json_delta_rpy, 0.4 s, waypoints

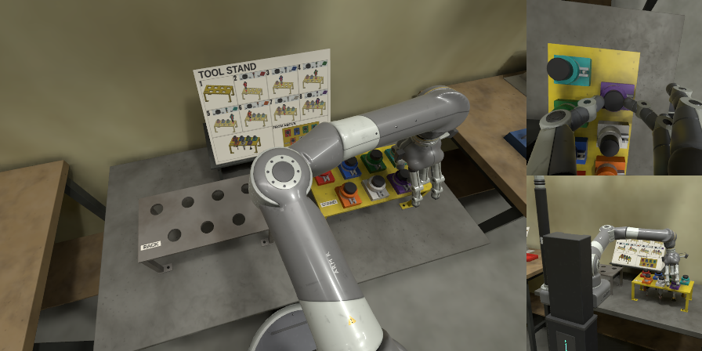R 509 -390 202, -1 -24 -97, -100 -2 2, 32, tips 0 -29 175, 30 95 176, 0 26 177, -30 96 176. Base. Camera 222 151 839, 52 -14 -84, -27 -96 0

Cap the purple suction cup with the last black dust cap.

{"arm": {"position": {"x": 0.1, "y": -0.1, "z": -3.4}, "rotation": {"roll": 0.0, "pitch": -0.1, "yaw": 0.0}, "grip": 0.11, "thumb": {"thumb_x": 0.0, "thumb_y": 6.9, "thumb_z": -2.0}, "index": {"index_x": 0.0, "index_y": 0.2, "index_z": -0.5}, "middle": {"middle_x": 0.0, "middle_y": -9.7, "middle_z": -2.7}, "ring": {"ring_x": 0.0, "ring_y": 0.5, "ring_z": -0.3}}}
